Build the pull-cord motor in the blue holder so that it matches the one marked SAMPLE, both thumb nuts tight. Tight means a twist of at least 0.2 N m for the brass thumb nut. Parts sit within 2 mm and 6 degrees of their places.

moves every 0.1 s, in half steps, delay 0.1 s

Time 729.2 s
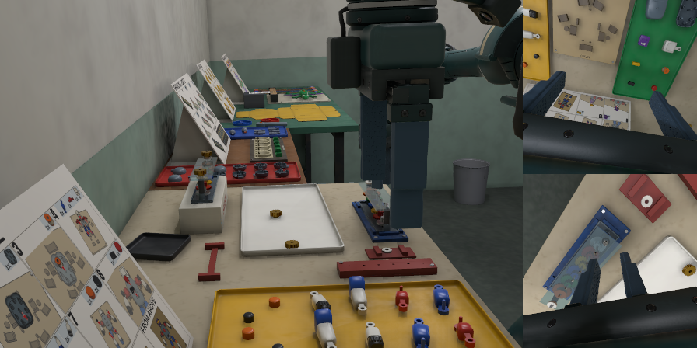C515 R558575517501600500444501417027e602522579 L524529354500600500499500400110e595473327

R496502440500464500500e435528474
R498506441500464500500
R499510444500462500500
R498522452498462499500
R499538465498464499500
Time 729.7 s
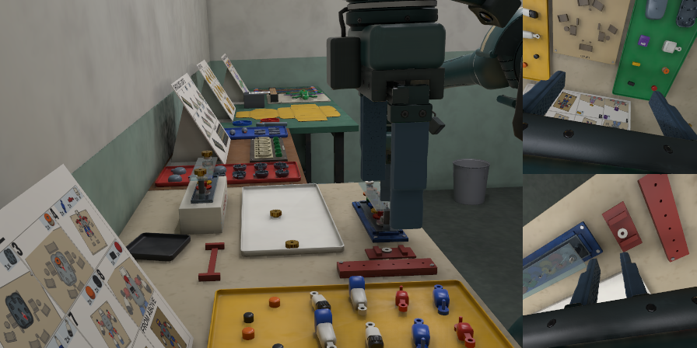C515 R557576501500600501476501403027e585530571 L524529354500600500499500400110e595473327

R497546480500468500500
R499546491500476500500
R499540497500486500500
R500532500
R500520500
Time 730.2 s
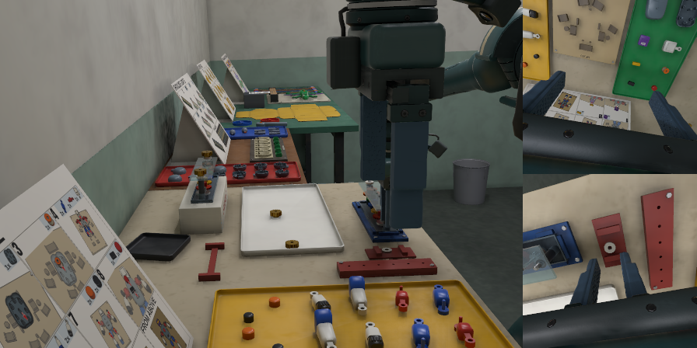C515 R557587495501600501501501400027e582536567 L524529354500600500499500400110e595473327

R499510502
R499506502
R500504500
hold
hold
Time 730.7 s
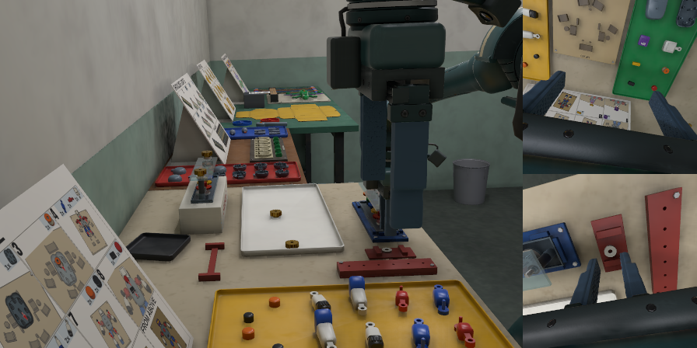C515 R557591496501600501502501400027e582537567 L524529354500600500499500400110e595473327

R500500500
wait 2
R500502500
R500506500
R498510499
R498510499
R500512500
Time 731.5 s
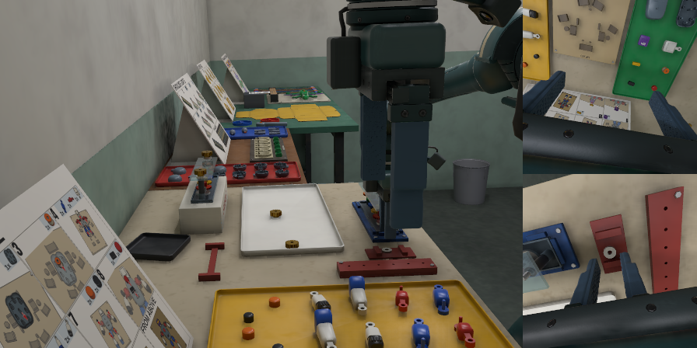C515 R557592495501600501502501400027e582538567 L524529354500600500499500400110e595473327

R502512501
R500512500
R497510501
R500510500
R502512501
